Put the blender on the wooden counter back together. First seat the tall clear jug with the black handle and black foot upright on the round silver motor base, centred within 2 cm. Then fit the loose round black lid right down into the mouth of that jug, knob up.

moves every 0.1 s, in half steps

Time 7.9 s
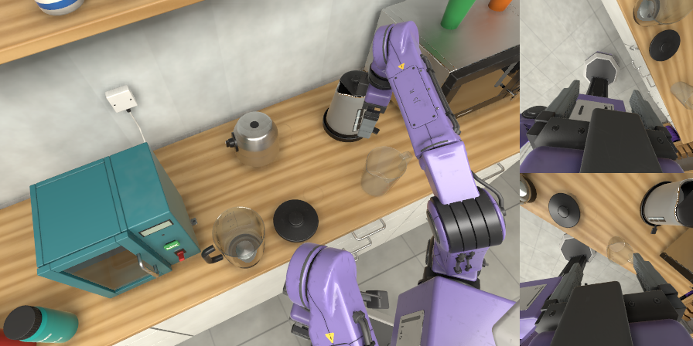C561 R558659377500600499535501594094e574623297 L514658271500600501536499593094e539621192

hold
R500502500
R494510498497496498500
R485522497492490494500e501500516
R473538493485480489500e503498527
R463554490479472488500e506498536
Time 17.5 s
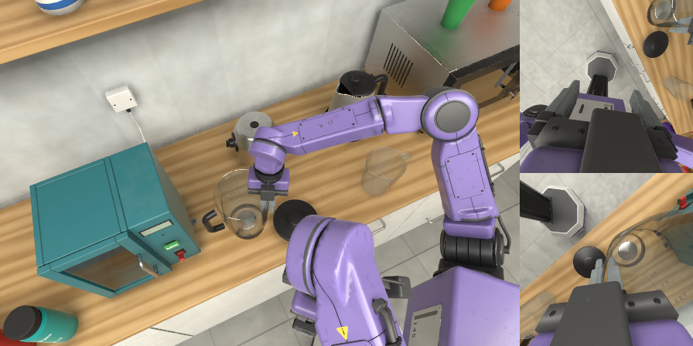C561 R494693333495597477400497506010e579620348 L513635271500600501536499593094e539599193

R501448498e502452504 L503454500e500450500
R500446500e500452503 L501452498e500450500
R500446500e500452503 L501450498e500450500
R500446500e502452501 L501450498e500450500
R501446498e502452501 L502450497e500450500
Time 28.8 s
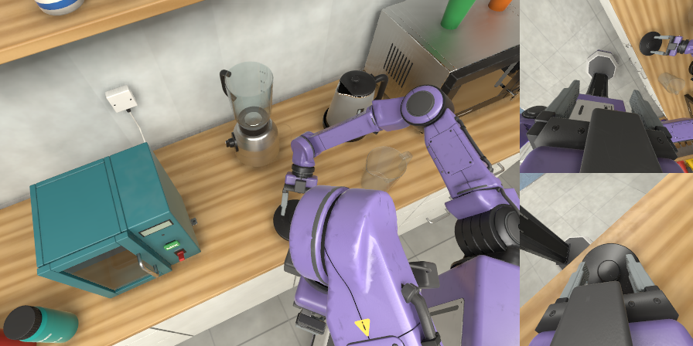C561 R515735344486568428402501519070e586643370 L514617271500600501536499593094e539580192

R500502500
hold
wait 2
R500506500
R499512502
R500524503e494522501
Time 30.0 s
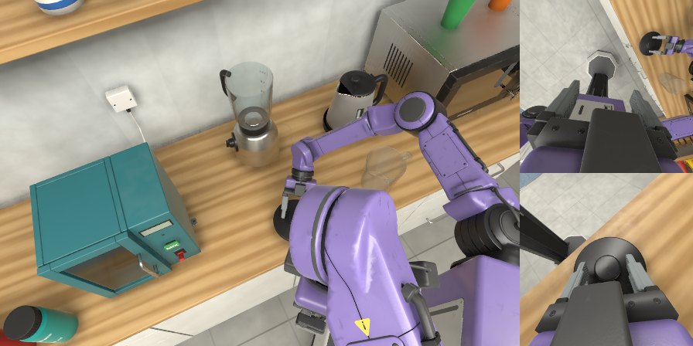C561 R515741344486567427402501519070e584648370 L514617271500600501536499593094e539580192

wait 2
R500500500499500502460
R500500500499500502460
R500500500500500500460
R500500500500500500490
R500496500500500500490
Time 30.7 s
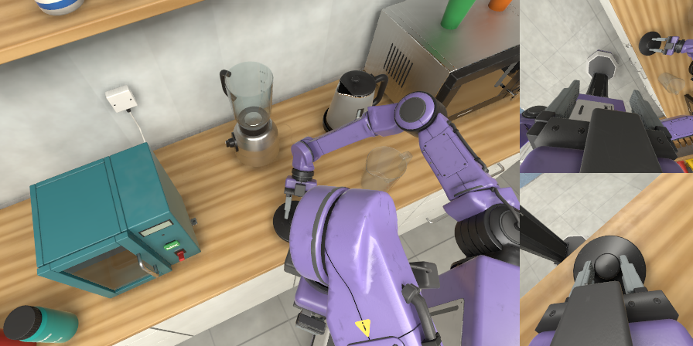C561 R515741344486567427402501519049e584648370 L514617271500600501536499593094e539580192

R501488498500502500490
R501468498500504500500
R501442498500508500500
R499416504500512500500
R495394511499520502500
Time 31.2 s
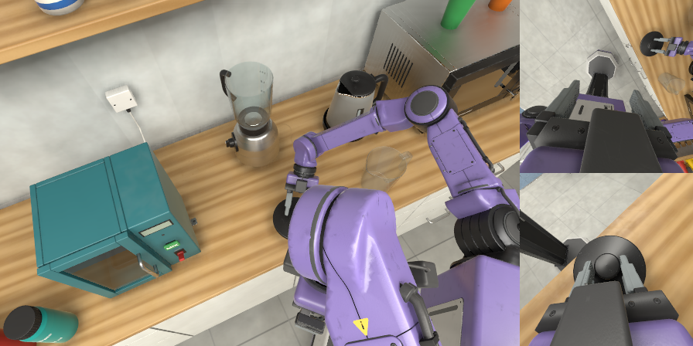C561 R515733344483568428403500524049e590644371 L514617271500600501536499593094e539580192

R489382519499526502500
R484376528497534500500
R481374536497538500500
R478376541498542499500
R477376542498544499500
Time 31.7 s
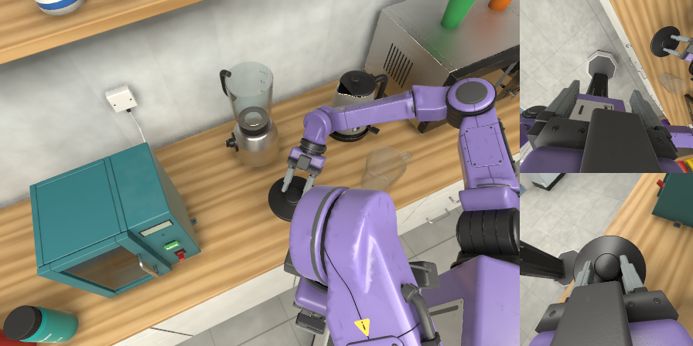C561 R513709350466567434411500545049e610642371 L514617271500600501536499593094e539580192

R477378545500544500500
R476380547499544502500
R476382547499544502500
R476382547500544500500
R478382548500544500500
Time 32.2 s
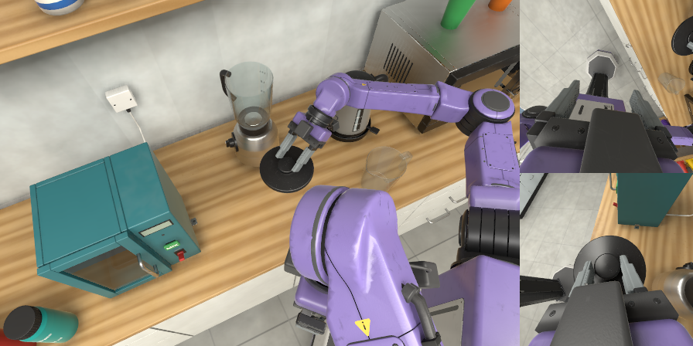C561 R507680361445567451433500575049e619649370 L514617271500600501536499593094e539580192

R478382548500544500500
R478384551500544500500
R473390557500544500500e485466504
R468402568499544502500e477456501
R460424582499544502500e470452501
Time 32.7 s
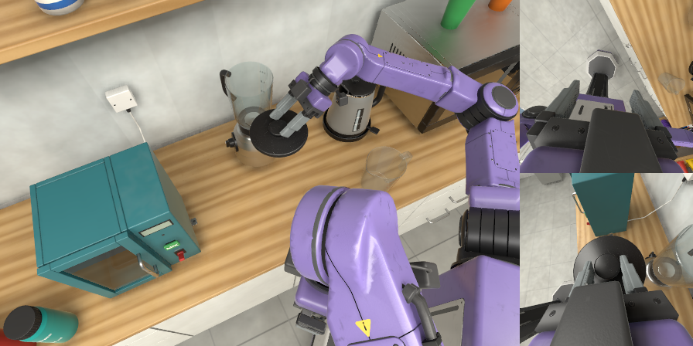C561 R503657372433567469459500591049e617643370 L514617271500600501536499593094e539580192

R452442601500544503500e461444499
R448466613502542501500e455446497
R446488622502540501500e445452497
R447502625502538501500
R447508625502538501500
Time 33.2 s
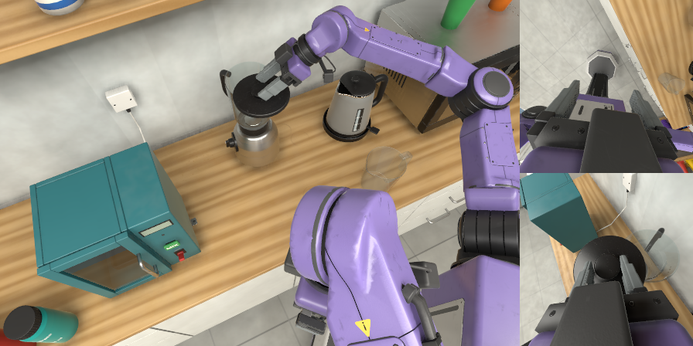C561 R491648398426567493492501600049e607631369 L514617271500600501536499593094e539580192

R451508615502536501500
R459506601503532500500
R468504578503524500500
R477504552502516501500
R486502529502510501500
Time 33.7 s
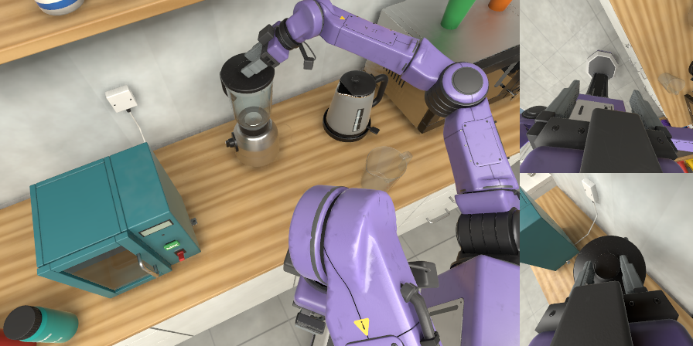C561 R482649418427567509513501599049e592626367 L514617271500600501536499593094e539580192

R494502515
hold
R502500501
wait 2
R501500498
R502502497
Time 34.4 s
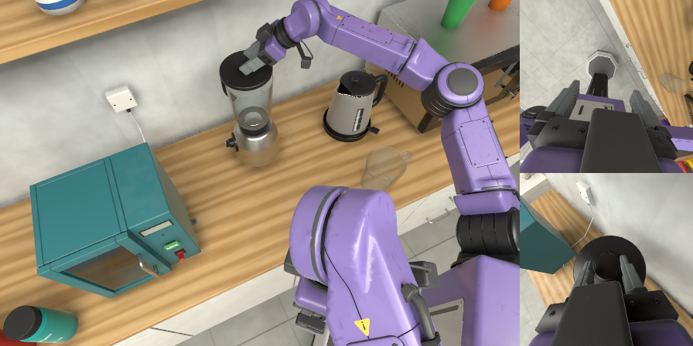C561 R482650420427567512516500599049e590626367 L514617271500600501536499593094e539580192

R505506496
R505510496498500499500
R505512496
R505512496
R505510496
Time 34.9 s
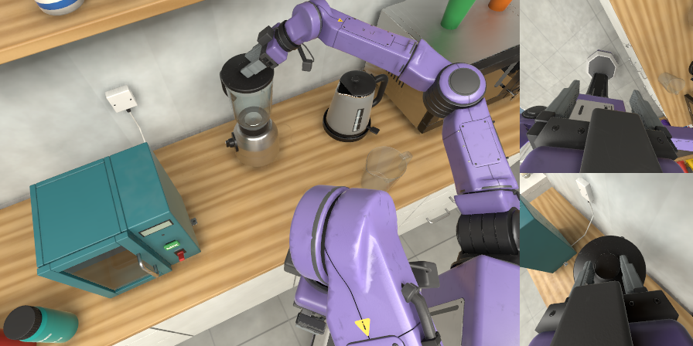C561 R483652420427567511516501599049e592627368 L514617271500600501536499593094e539580192

R504510498
R503510500
R501512498
R501512498
R500512497
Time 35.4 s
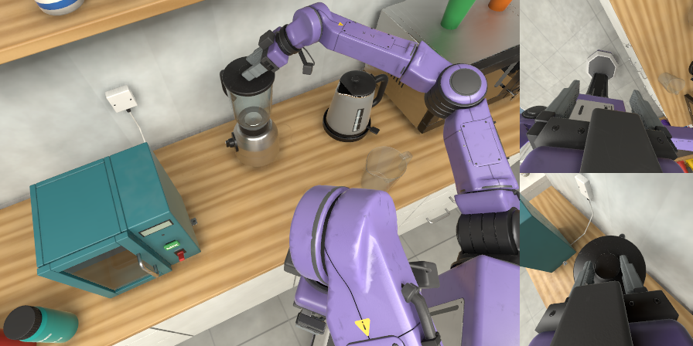C561 R483654419427567511516501599049e593628368 L514617271500600501536499593094e539580192

R500512500
R498510499
R500508500
hold
R500500500
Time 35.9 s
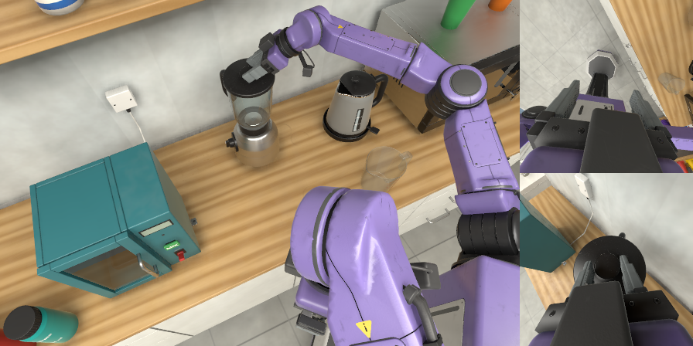C561 R483656419427567511516501599049e593629368 L514617270500600501536499593094e539580192

hold
hold
hold
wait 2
R500500500500500500531
hold
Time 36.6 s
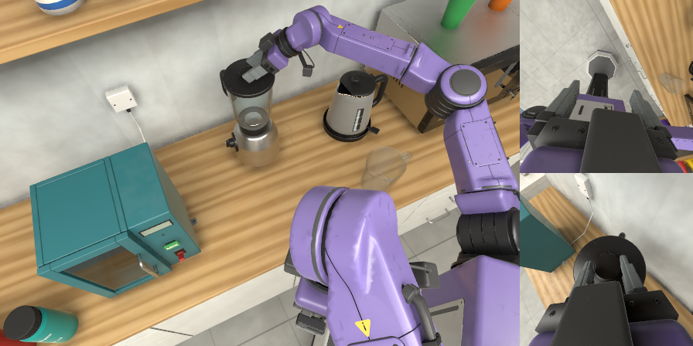C561 R483656419427567511516501599064e593629368 L514617271500600501536499593094e539580192

hold
hold
hold
R506494499
R514486498
R531474495
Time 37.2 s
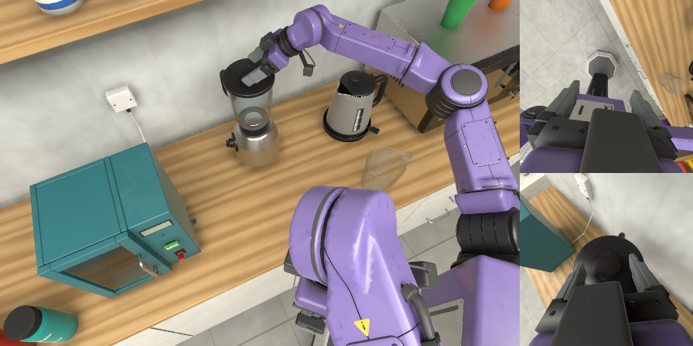C561 R484655419427567511516500599080e594628368 L514617271500600501536499593094e539580192

R549466491
R577466486
R601472484
R615482482
R616486480
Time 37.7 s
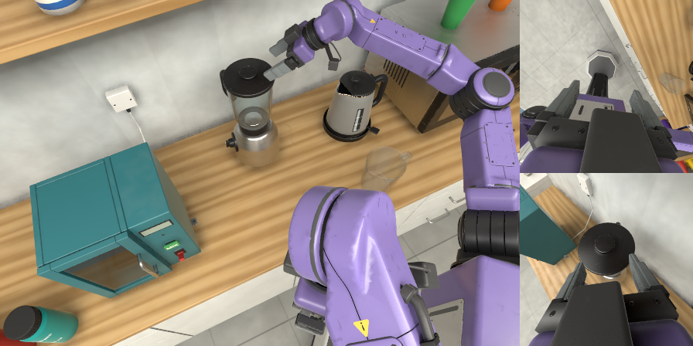C561 R501648417426567512516500599080e611634370 L514617271500600501536499593094e539580192

R606490483
R589490486
R564494490
R542496493e518528496 Le498500499
R522498496
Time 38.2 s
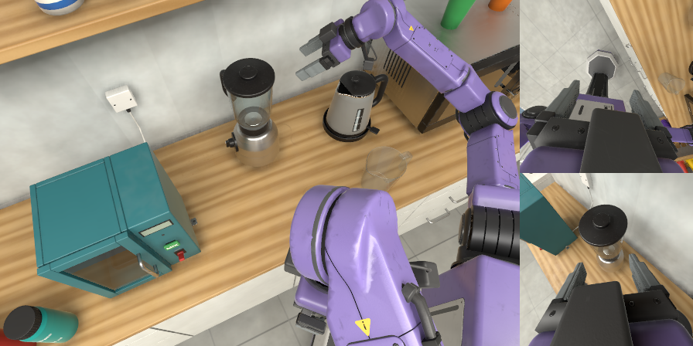C561 R519646414426566511516501599080e622650369 L514617271500600501536499593094e539580192

R510500497500500497500
hold
hold
hold
hold
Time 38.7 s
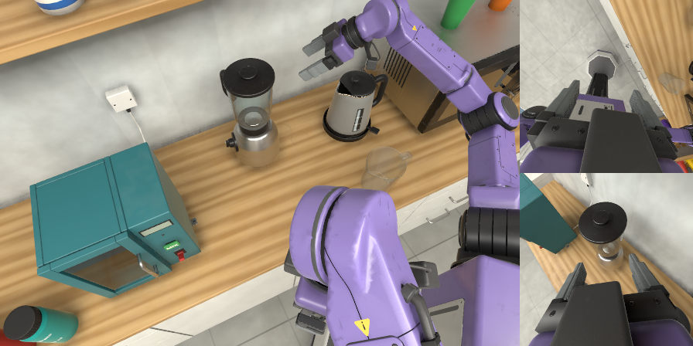C561 R520646413427567511516501599080e623650369 L514617271500600501536499593094e538580192

hold
hold
hold
hold
hold
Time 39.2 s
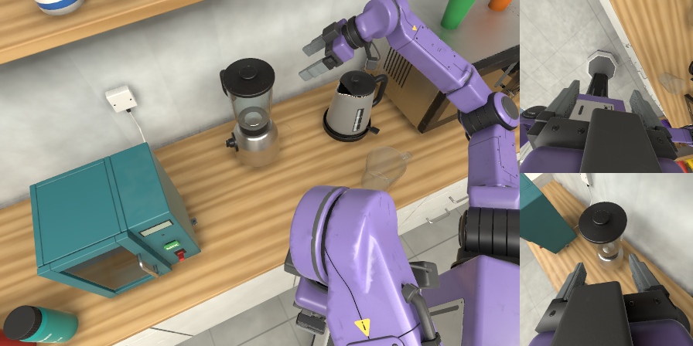C561 R520646413427567511516501599080e623650369 L514617271500600501536499593094e538580192

hold
hold
hold
hold
R500500500
done
